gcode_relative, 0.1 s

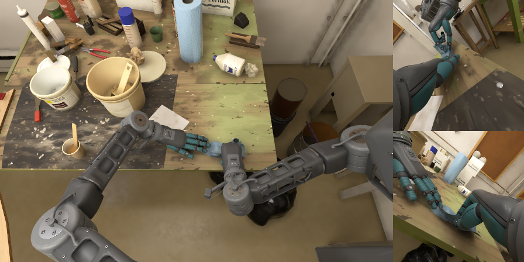R 437 102 823, 44 -5 -90, 89 -12 44, 0, tips 14 40 124, 17 56 125, 6 42 70, -10 42 62. L 499 257 766, 7 -18 -98, 26 95 -15, 33, tips 56 -104 74, 26 -147 92, 4 -158 96, -18 -145 97. Base. Camera 145 215 1587, 46 -3 -89, -13 -99 -4

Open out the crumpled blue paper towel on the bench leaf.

T1 G91 G1 X-0.9 Y0.6 Z0.7 A0.1 B0.8 C0.0 S9.0
T1 M100 (thumb) -0.3 -1.5 0.6
T1 M100 (index) -0.3 1.9 0.9
T1 M100 (middle) 0.0 -1.1 -2.0
T2 G91 G1 X0.0 Y0.0 Z0.0 A0.0 B0.0 C0.0 S18.2
T2 M100 (index) 0.0 1.5 1.7
T2 M100 (ring) -0.1 1.1 0.9
